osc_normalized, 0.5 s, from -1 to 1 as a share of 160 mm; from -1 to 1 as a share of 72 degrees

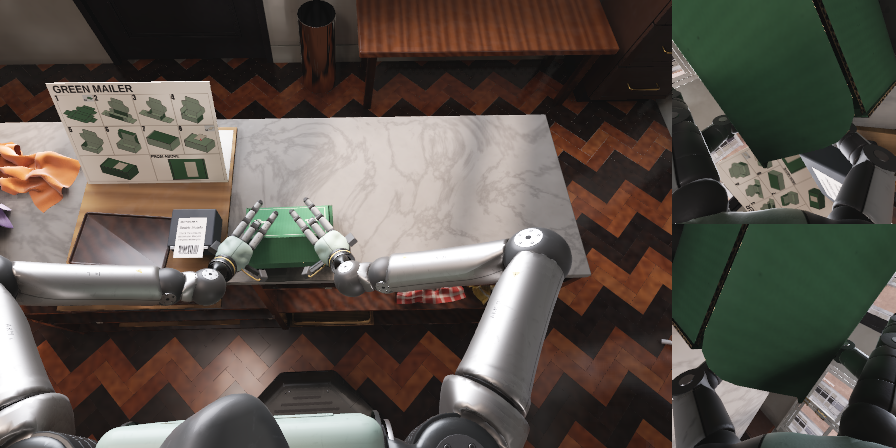R 562 -88 963, 74 26 -62, 41 56 72, 50, tips 0 -35 130, 23 101 130, 0 33 132, -23 101 131. L 557 98 966, 74 -24 -63, -43 55 -72, 50, tips 0 35 130, 23 -100 131, 0 -33 132, -23 -101 130. Base. Camera 156 -100 1940, 40 -2 -92, -4 -100 1

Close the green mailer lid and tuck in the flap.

[0.000, 0.003, 0.004, 0.000, 0.000, 0.000, 0.23, 0.000, -0.001, 0.008, 0.000, 0.000, 0.000, 0.000, 0.000, 0.000, 0.000, 0.000, 0.000, -0.202, 0.117, 0.226, -0.032, 0.180, 0.052, 0.22, 0.000, 0.000, 0.000, 0.000, 0.000, 0.000, 0.000, -0.010, 0.002, 0.000, 0.000, 0.000, 0.000, 0.000, 0.000]
